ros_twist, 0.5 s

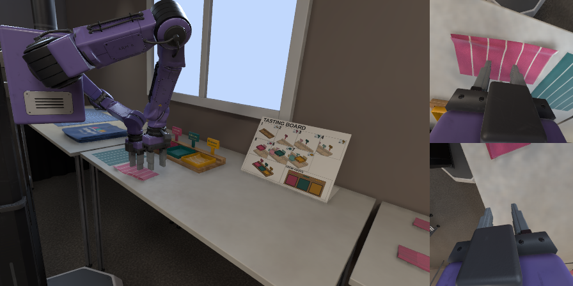R 361 -120 107, 1 0 -100, 96 29 1, 43. L 332 83 30, 0 0 -100, -38 93 0, 44. Base. Camera 87 -959 473, 51 81 -29, 85 -51 8

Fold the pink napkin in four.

right_twist: {linear: {x: 0.000, y: 0.000, z: 0.000}, angular: {x: 0.00, y: 0.00, z: 0.00}}
right_gripper: {position: 0.043}
left_twist: {linear: {x: -0.003, y: -0.002, z: -0.028}, angular: {x: 0.00, y: 0.00, z: 0.00}}
left_gripper: {position: 0.044}
cmd_vel: {linear: {x: 0.000, y: 0.000}, angular: {z: 0.000}}
